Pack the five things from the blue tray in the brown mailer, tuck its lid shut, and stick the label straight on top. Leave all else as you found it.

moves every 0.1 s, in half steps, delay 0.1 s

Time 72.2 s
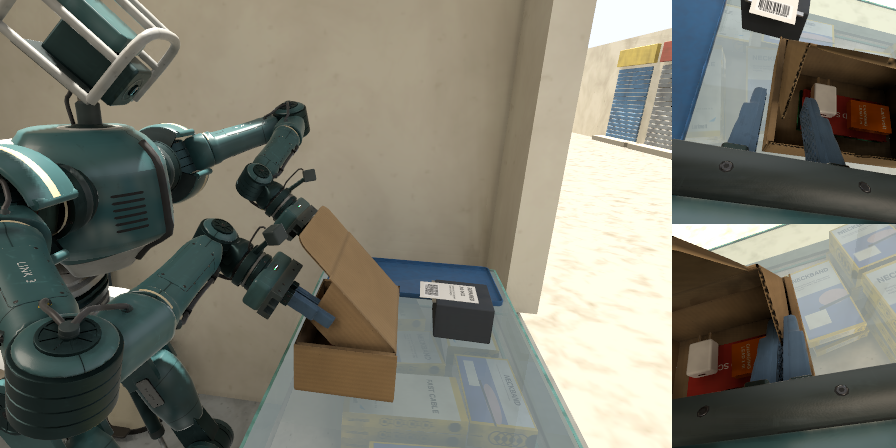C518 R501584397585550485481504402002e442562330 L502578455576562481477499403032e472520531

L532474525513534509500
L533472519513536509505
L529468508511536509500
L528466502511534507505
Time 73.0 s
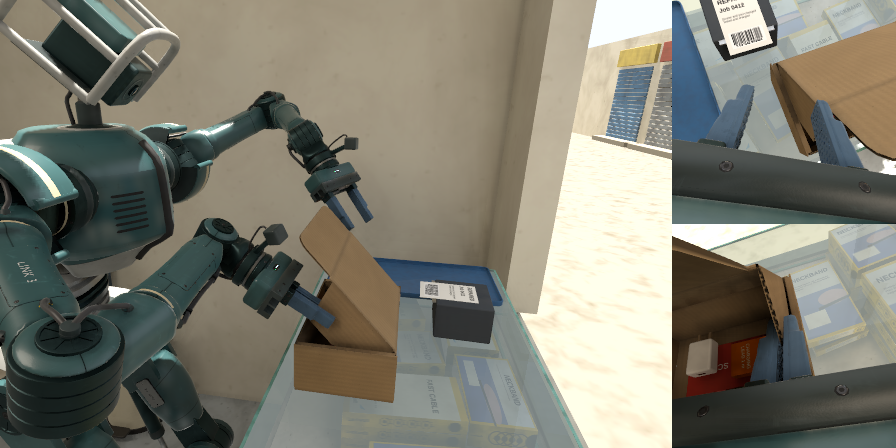C518 R501584397585550485481503402002e442561330 L516562458550576459429509430053e457513547

L519464489511536509500
L511470485511536509504
L502482474511534507500
L495490465513534507504
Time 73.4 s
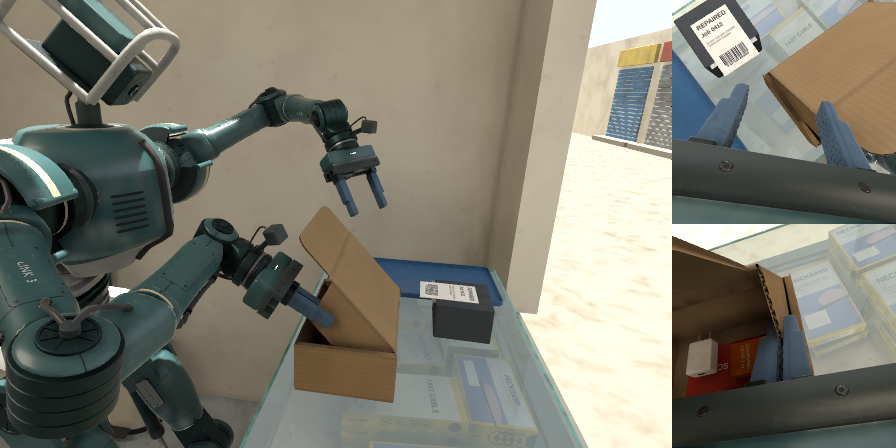C518 R501584397585550485481503402002e442561330 L519556455536582455414510449062e460512544

L491494461513536507500
L487496459511536509505
L485498459511534509500
L485498461511534507504
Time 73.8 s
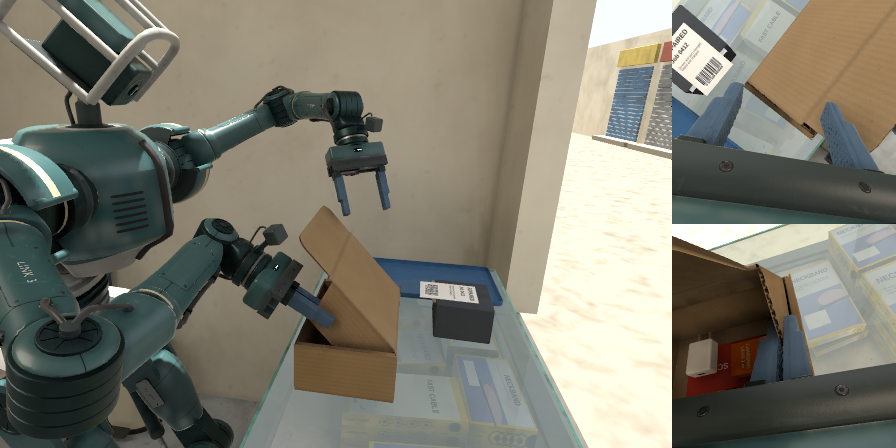C518 R501584397585550485481503402002e442561330 L517555447519588456404508474071e466512536

L487496461511534507500
L487496459511534509500
L487498459511534509500
L487500463509532507500
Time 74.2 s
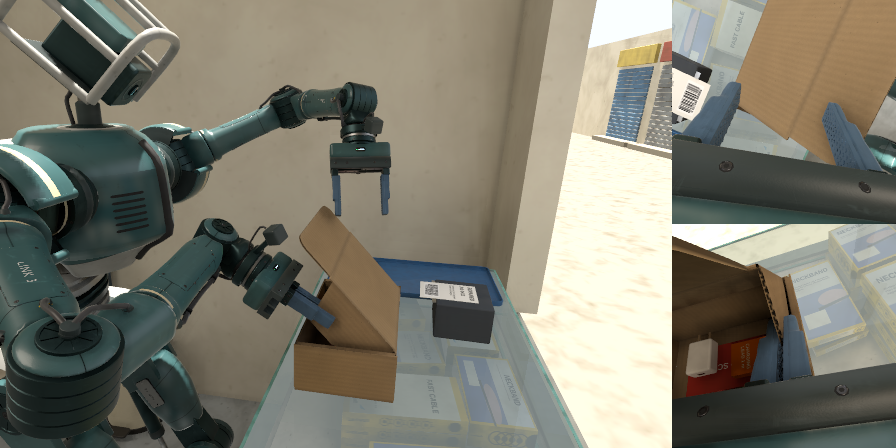C518 R501584397585550485481503402002e442561330 L514554438502592461400503501075e472512525

L487504467508524505500
L486508473506514502506e509494465
L487508481504508502500e502494480
R500502500500500502517 L493508489
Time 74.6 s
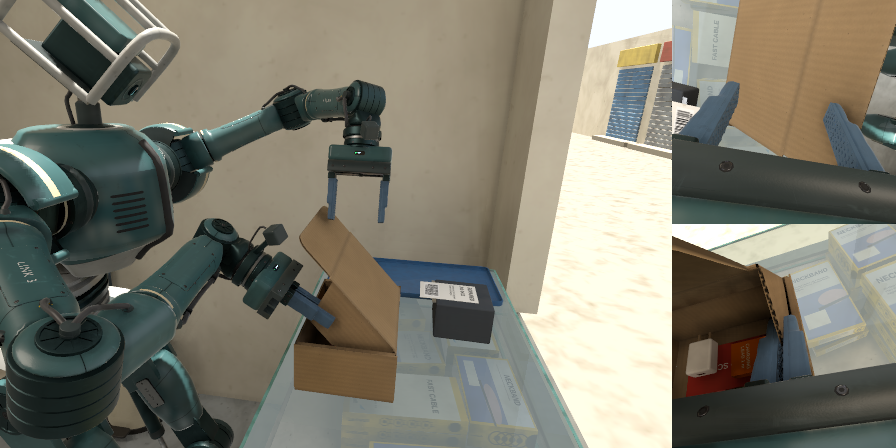C518 R501584397585550485481503402002e442561330 L511555431493594466401499517081e475511515

R500502496 L496504496500500500497
R498500494500498500519e493490489
R495502492498496500500e493478487
R491508491496496500500e497466488
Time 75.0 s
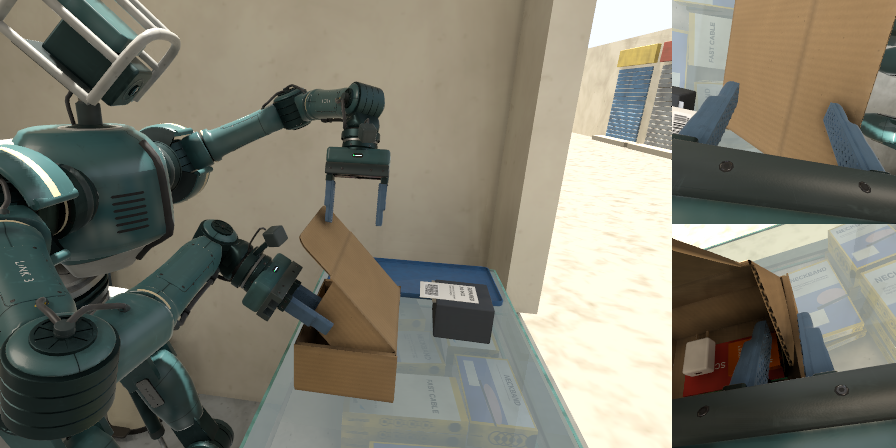C518 R500585396585551486482503402026e442561329 L510555430493594467402499517078e476511513

R482524495496496500500e507440493
R476536500e521418508
R480536502498498500500e530414520
R488534499e528426528
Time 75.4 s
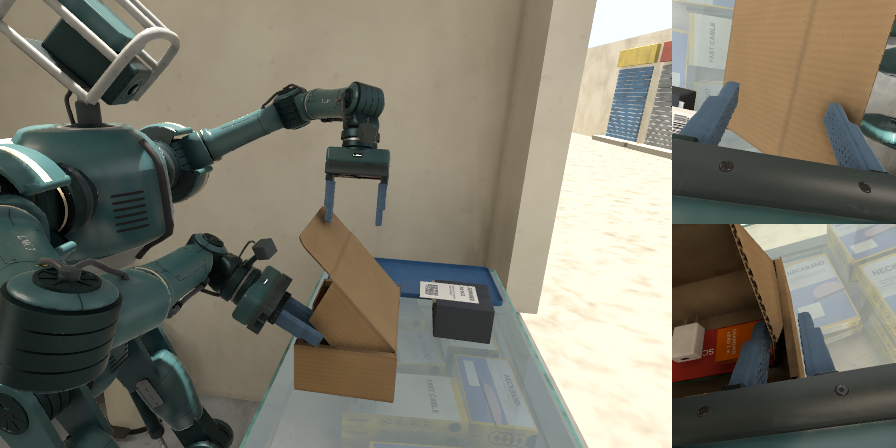C518 R496590396586550486484501401026e443549328 L510555430493594467401499517078e476511513

R496528498e522444526
R502518496e514464521
R504510498e507482511
hold
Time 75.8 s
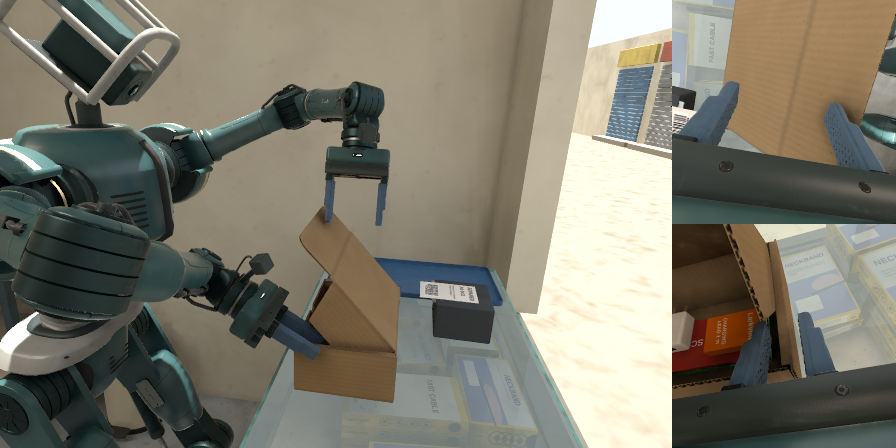C518 R496596395586549487484500401026e448536333 L510555430493594467401499517078e476511513

hold
R500498502500500500473
hold
hold
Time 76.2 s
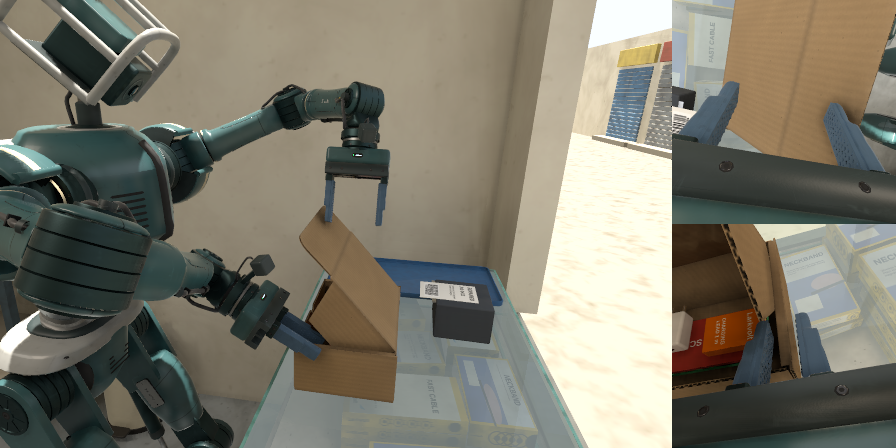C518 R496596395586550486484500401018e448536333 L510555430493594467401499517078e476511513

hold
hold
hold
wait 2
L494508496500500500504
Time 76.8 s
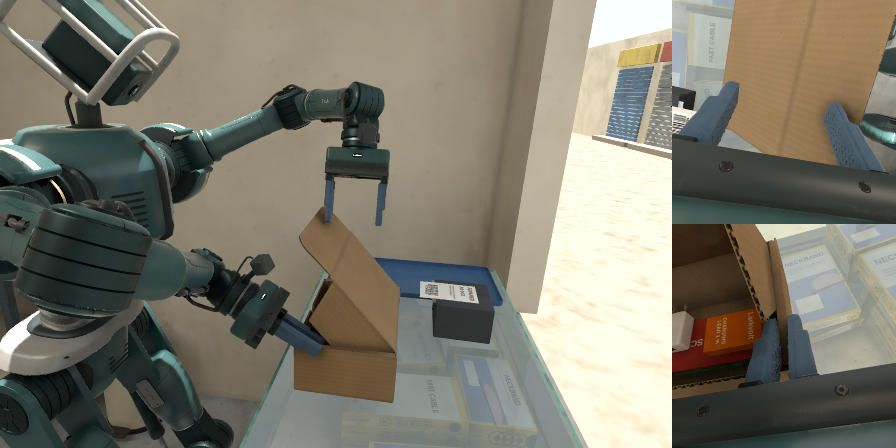C518 R496596395586550486484500401008e448536334 L510555430493594467401499517078e476511513

L489516493500500500509
L481528490
L477536492498500498503
L476544498
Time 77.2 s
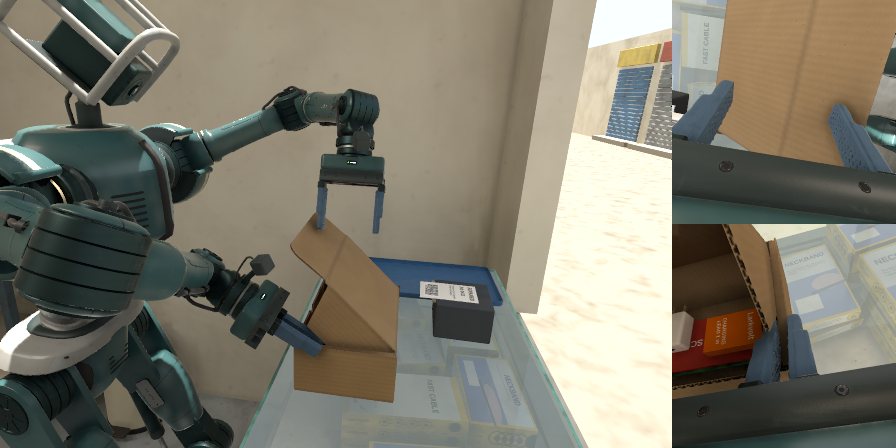C518 R496596395586550487485500401008e448536333 L507559429493594467402499517090e476512514

L478548500500498500497
L486552499500498502500
L494550498500500504493
L500546498501500508500
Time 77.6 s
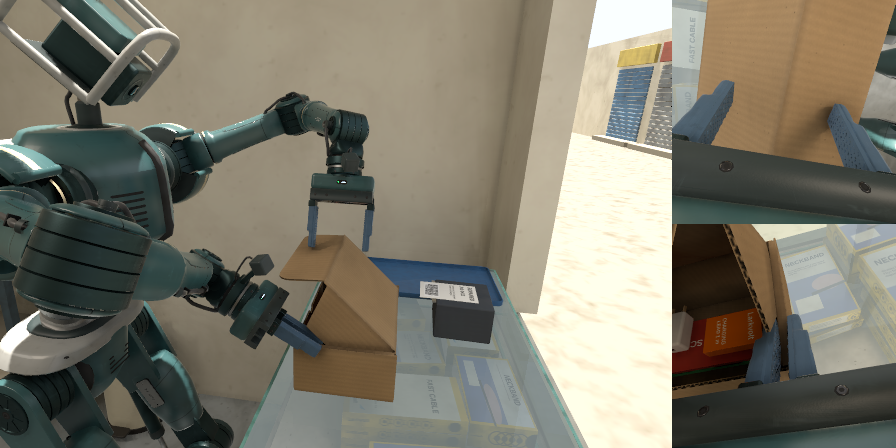C518 R496596395586550487485500401008e448536333 L504568429492594466401498517082e476515516

L506540498503500510493
L508532499502500502500
L510522497499500488492
L510518499496500480500
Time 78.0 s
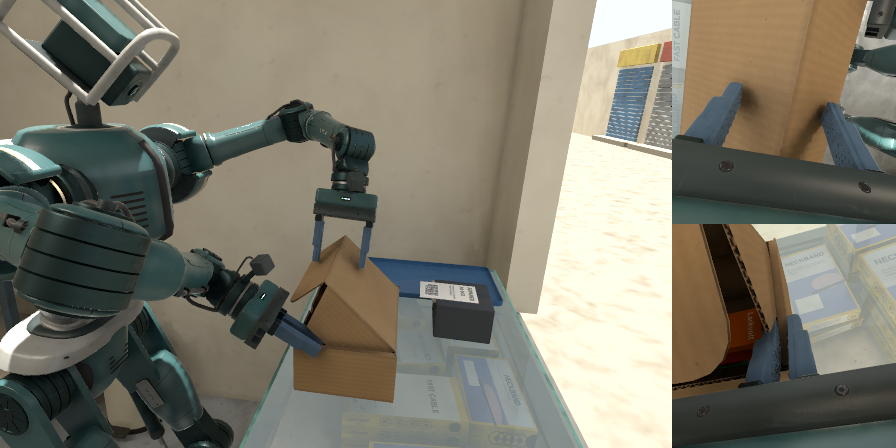C518 R496596395586550487485500401008e448536333 L505575429489594467402495517070e478519515

L508518499496500478490e491486513
L510516499496500476500e491484511
L506514500498500478500
L508512501499500484500
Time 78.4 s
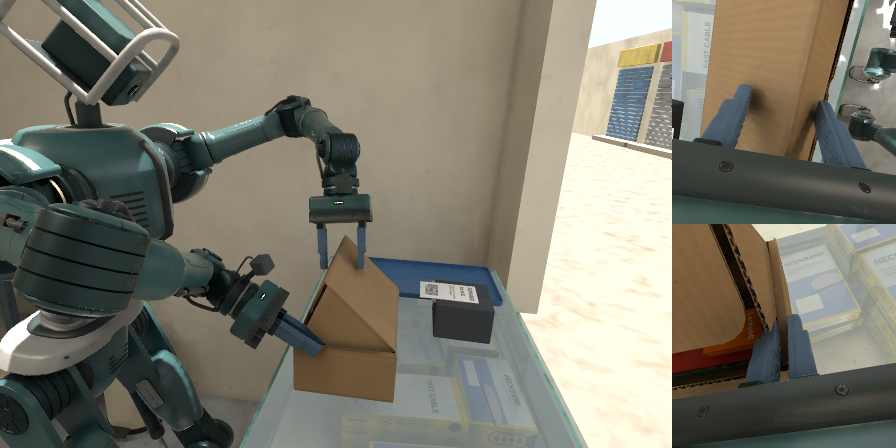C518 R496596395586550487485500401008e448536333 L506576428506593464402513517057e477516518

L508510501499500488500
L506508500
hold
hold
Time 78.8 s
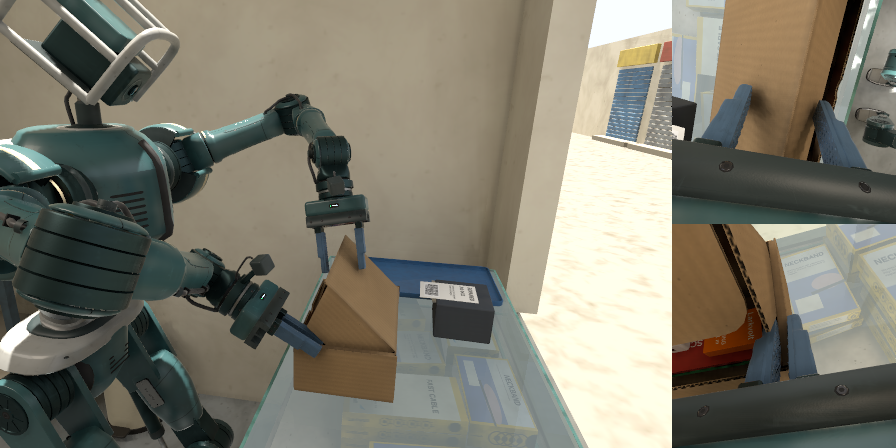C518 R496596395586550487485500401008e448536333 L507577428512592463403520517057e476515519

R500500500500500500516
hold
hold
hold
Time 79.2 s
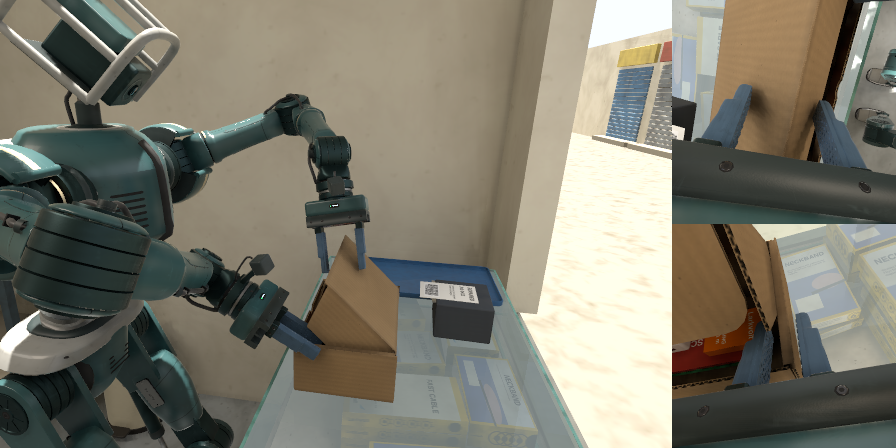C518 R496596395586550487485500401024e448536333 L507577428512592463403520517057e476515519

R494496502500500502500
R482488503501496508500
R470480498501490516500
R463474489500486520500
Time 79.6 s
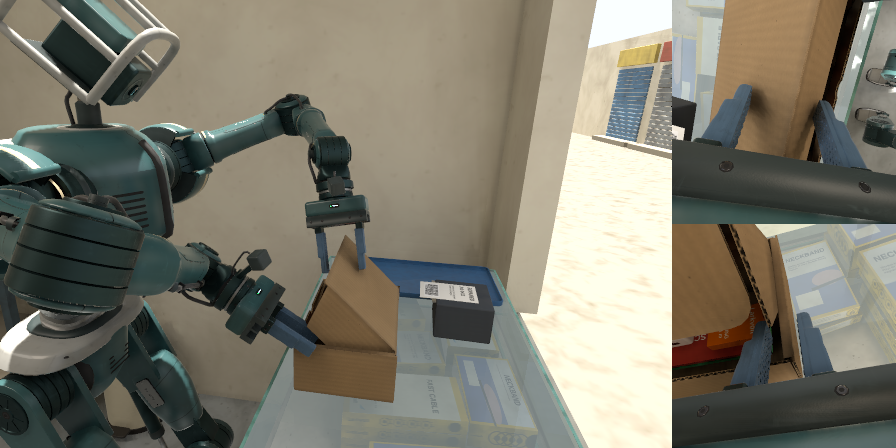C518 R493594396584553489487500401024e447535332 L507577428512592463403520517057e476515519

R468472475500478520505
R481478458500470520500
R510478453501466514505 L502508502500498494500
R541466459501462508500e400502448 L498516502499498486500
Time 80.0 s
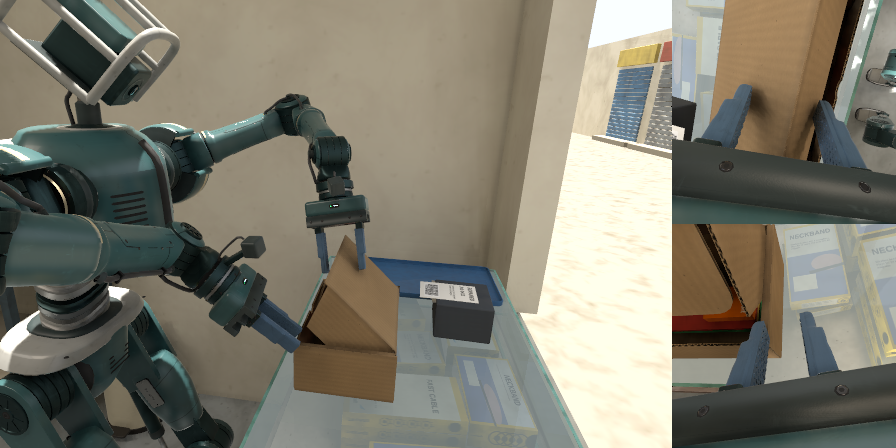C518 R487588389576565503505499400031e431528320 L507577428513592463403520517057e476515519

R549452468500462504505e421504464 L494526504498500478500
R528438476500462500500 L492534503496500470500
R493424485500464500504 L490536503495500467503
R460416493500466500500 L488534503496500472500
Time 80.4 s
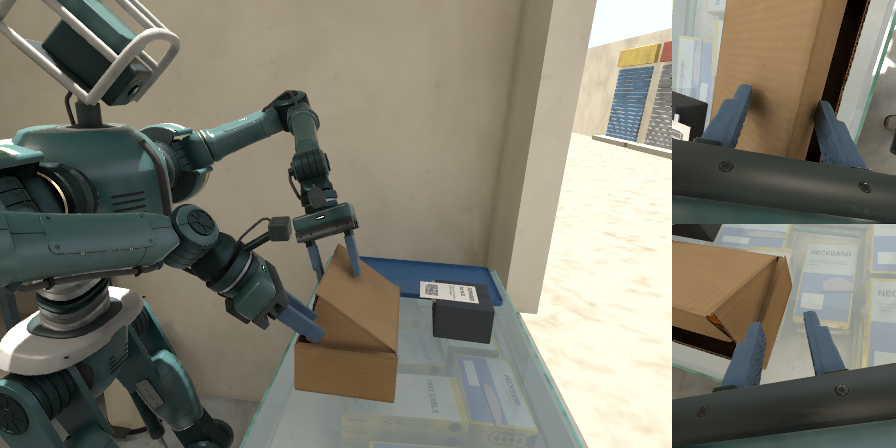C518 R494577382570567524532500405040e412527311 L505583428530587460409538516058e474513520

R448422498500470500500 L488526503499500488508
R452440498500476500500 L488514503501500510500e500496496
R470466500500486500500 L490504503504500526511
R486488501498494502500 L488502503505500533500
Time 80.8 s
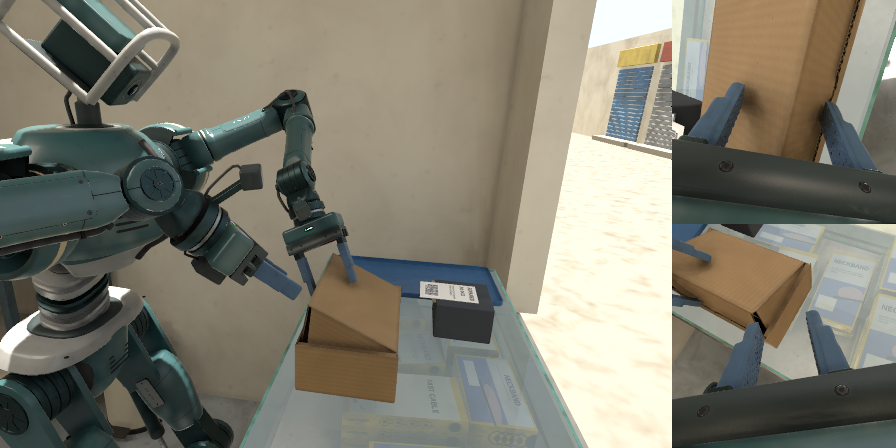C518 R484561381565566538550500413040e397529307 L502587429532586460410541515074e474513520

R496500500498498502500 L484502501506500529512
L480508502504500524500
R500502500 L480514502503500518504
L482520503501500512500
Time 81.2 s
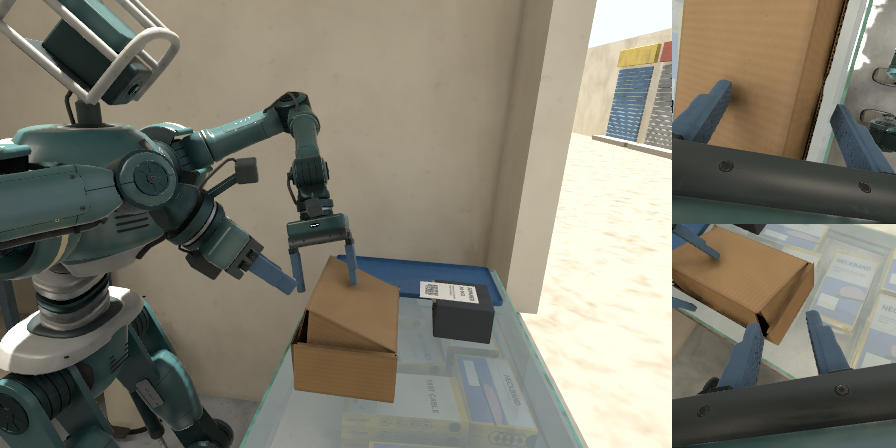C518 R483560381564567538551500414040e395530307 L499587429515591463404523516095e475514520

L486526503501500508495
L490526501
L496526500502500502488
L500526500
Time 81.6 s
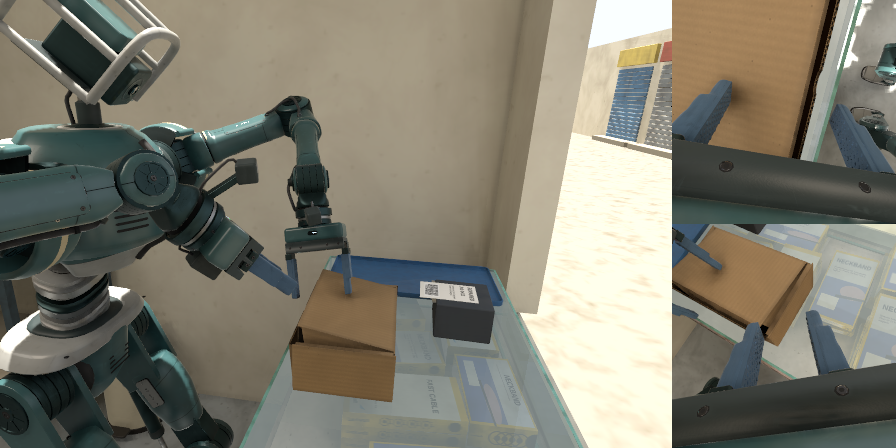C518 R483561381564567538551500414040e395530307 L497591430512592463403519516086e476516520

L504526500500500500496
L506520500500500498500
L508512499500500498485
L510506499500500498500
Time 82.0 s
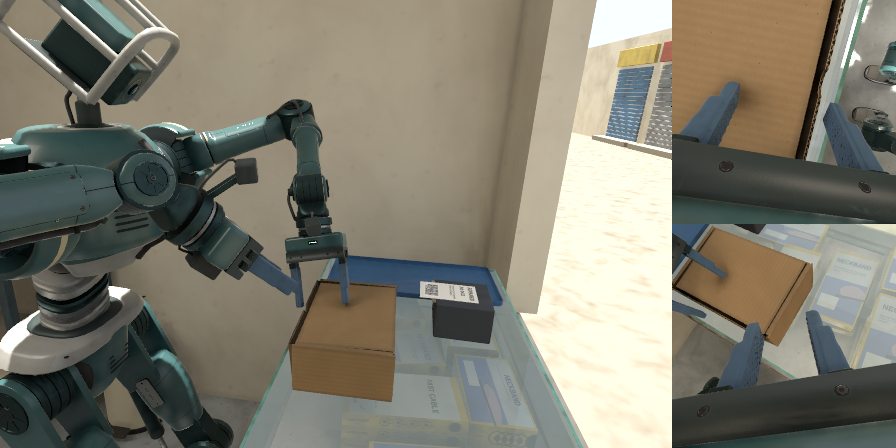C518 R483561381564567538551500414040e395530307 L498596430513592463403520516073e477518518

L508506499500500498490
L510506499
L510508499500500500500
hold
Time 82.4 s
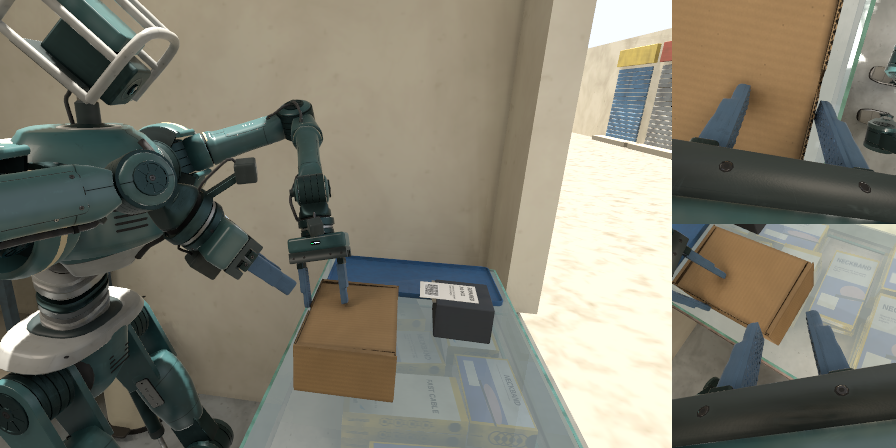C518 R483561381564567538551500414040e395530307 L500595429514592463404522516059e477519518

R502500500
L504506500
Le500498494
hold
hold
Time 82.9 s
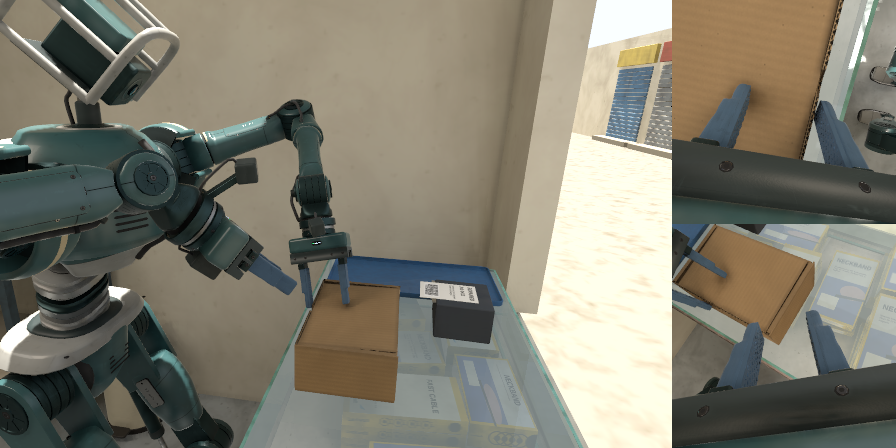C518 R483561381564567538551500414040e396530307 L500596429514592463404522516059e477518518

hold
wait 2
R504502498
hold
hold
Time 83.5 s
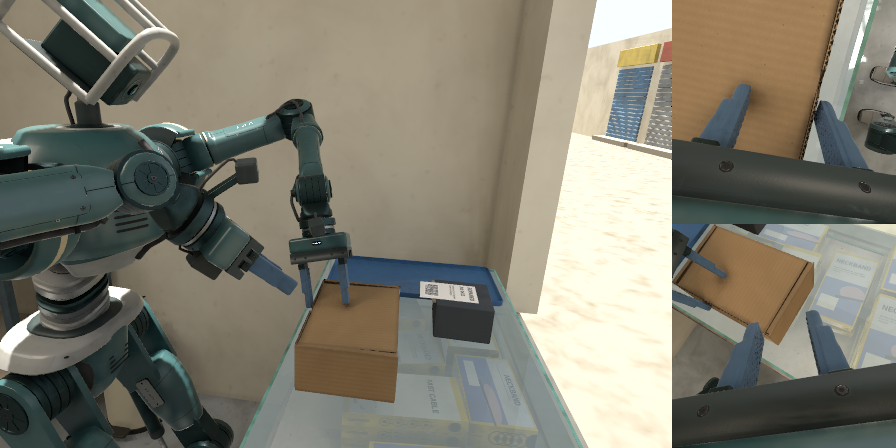C518 R483561381564567538551500414040e396530307 L500596429514592463404522516059e477518518

hold
R500500500 L502504500500500502511
L500498500
L496482502502500502500
L496462504502500500491
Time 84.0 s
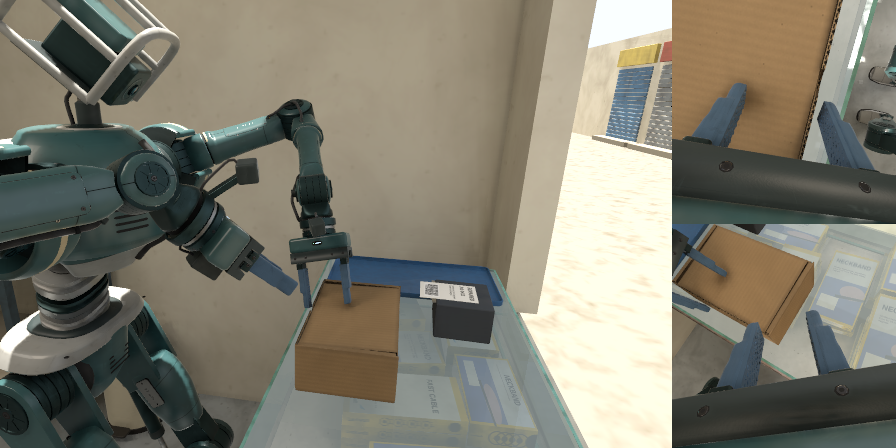C518 R483561381564567538551500414040e396530307 L500596429514592463404521516070e477518518

L509452511502498494500
L528454520505496488482
L556470533510496481500
L575486542512494475489e490480505
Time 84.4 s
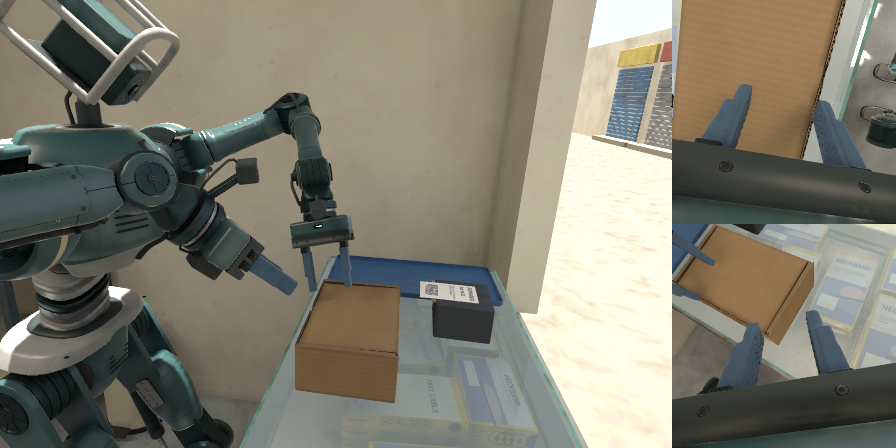C518 R483561381564567538551500414040e396530307 L502587432518592465404525516052e475514520

L585492547512494471500e492484503
L588492549513494469489e494488502
L588494549513492469500
L584494549515492469496
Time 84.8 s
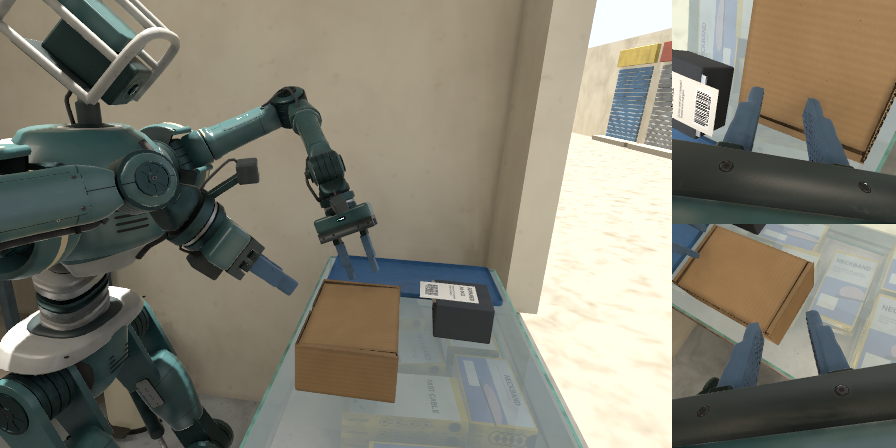C518 R483561381564567538551500414040e396530307 L519584441538589474411542515033e473511521

L581494545514494471500e506518506
L571496540512494473500e507526509
L554498530508496481500e506516504
L535496519505498488500
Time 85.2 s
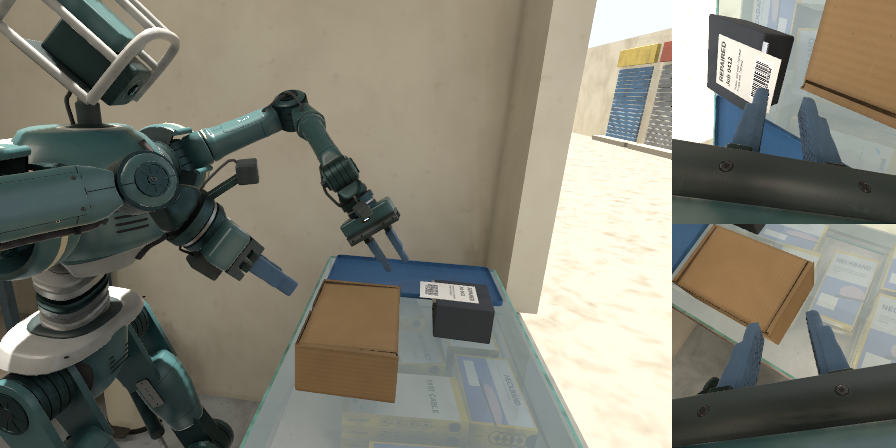C518 R483561381564567538551500414040e396530307 L536583451557581485421559515029e474513522

L515498509502498494500
hold
hold
hold
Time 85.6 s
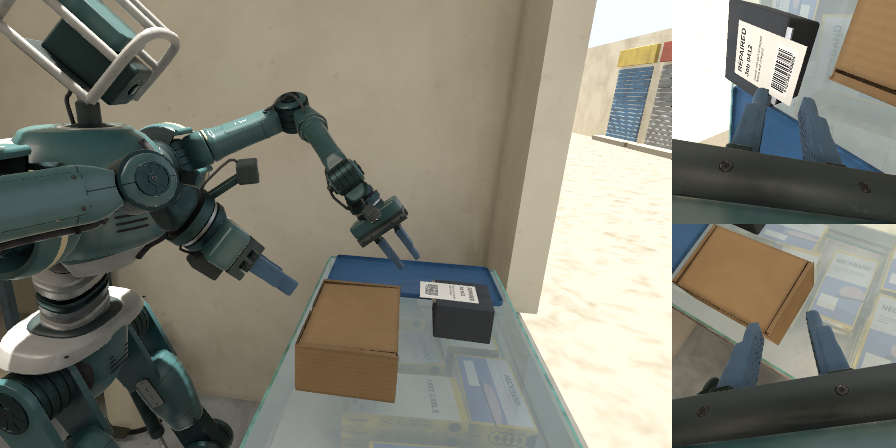C518 R483561381564567538551500414040e396530307 L541583453562578488424563516029e474514522

L508516497
L521534494
L529548492
L533552491
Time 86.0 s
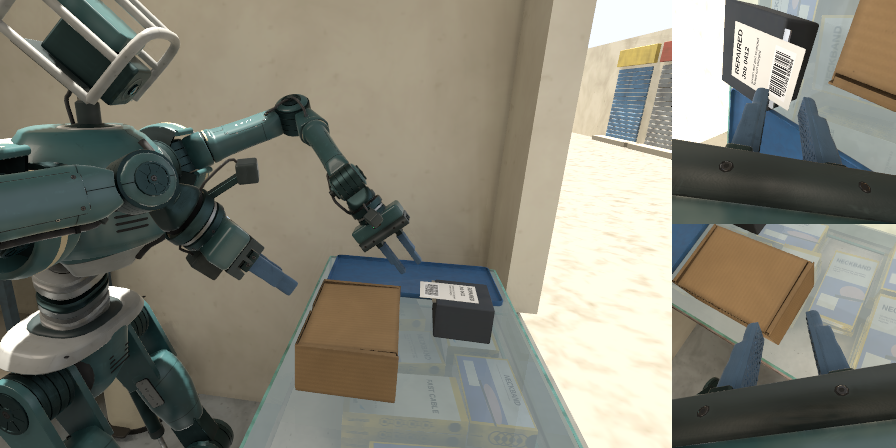C518 R483561381564567538551500414040e396530307 L543586453562578488424563516029e476516521

L533546493e519548485
L529534494e515544491
L522524498
L516514495500500498487
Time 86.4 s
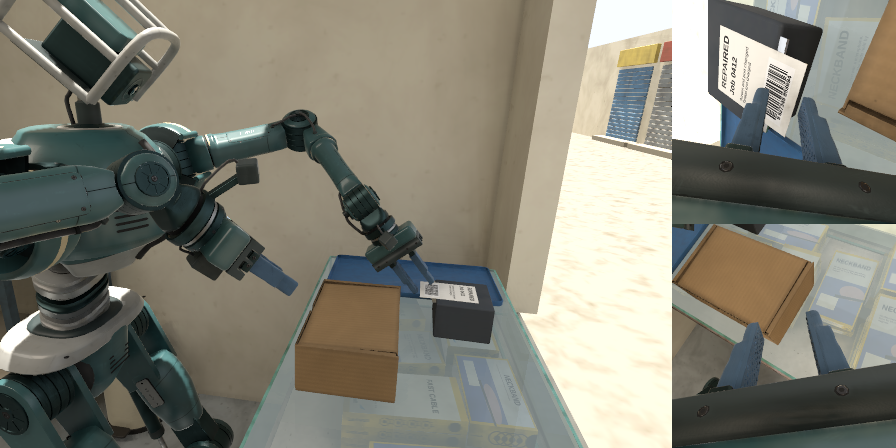C518 R483561381564567538551500414040e396530307 L550596451562578488424563516029e480526517

R500500500 L510502497
L504490500500500500478
L504480500
L508484501500498500494
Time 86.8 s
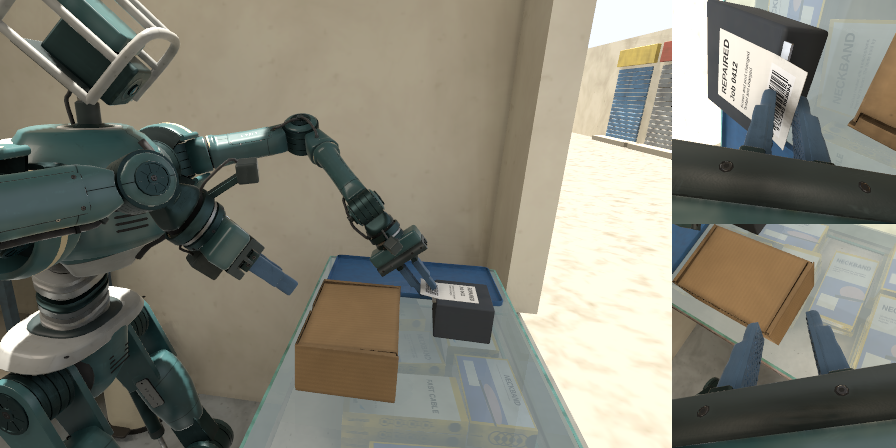C518 R483560381564567538551500414040e396530307 L552595450563577487425564516008e480526516

L506490500
L504492500500500502500
L502494500
L500494500
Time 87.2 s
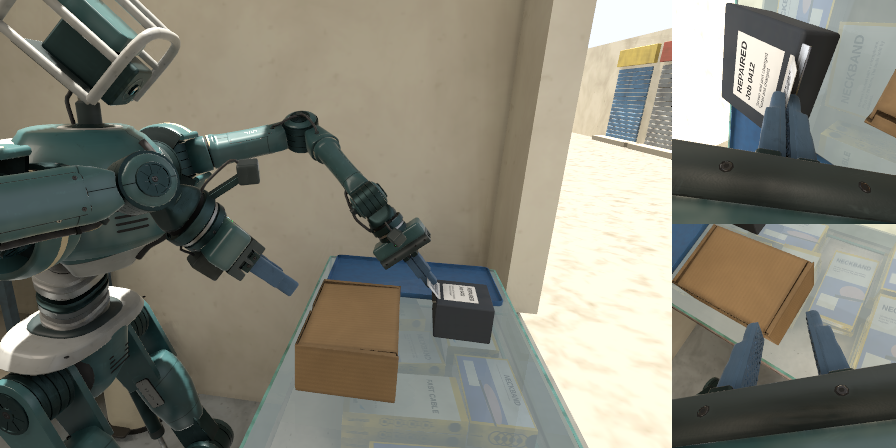C518 R483561381564567538551500414040e396530307 L553593450562577488424563515000e480525516

L500488500
L502474500
L502456500
L500442500
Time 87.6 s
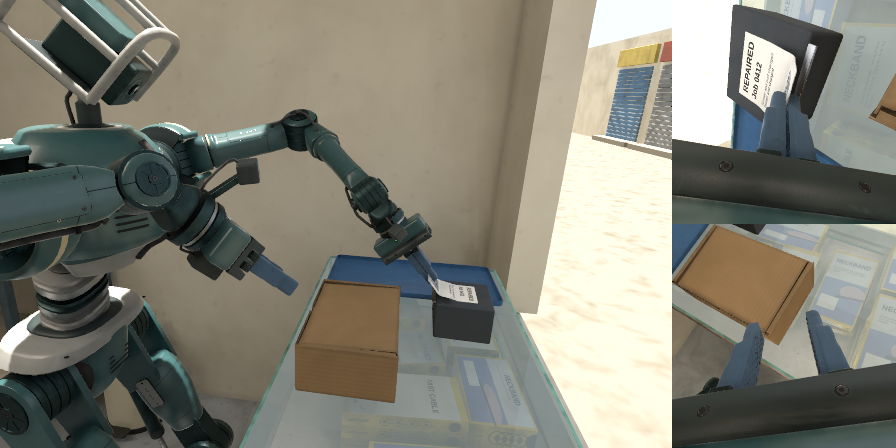C518 R483561381564567538551500414040e396530307 L553590450562577487424563515001e479524516

L494426502
L490416503e481456509
L490424503
L492444503
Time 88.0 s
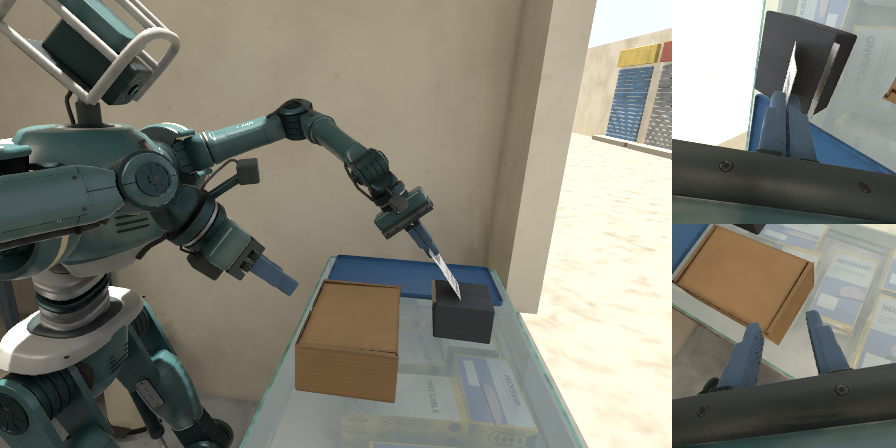C518 R483561381564567538551500414040e396530307 L552574451562577487424563515000e476516518

L496470502
hold
hold
hold
